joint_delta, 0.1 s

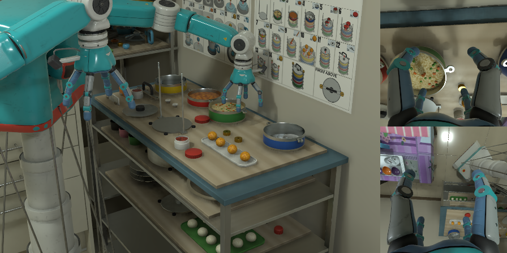R joints 61 87 -30 125 -68 107 148, 327 -349 348, 0 0 -100, 0 100 0, 126, tips 0 -73 123, 72 0 123, 0 72 123, -72 0 123. L joints 71 48 -78 52 -88 75 10, 585 383 87, 0 1 -100, 99 -12 0, 115, tips 0 64 123, 64 0 123, 0 -64 124, -64 0 123. Torso joints 509. Base. Camera 704 -1387 750, -16 91 -39, 99 16 -2

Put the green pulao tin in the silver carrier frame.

R499501500501500499500500i500500500r500500500 L502571502606502511604512t500517494i517500494m500482494r483500494 B500500500
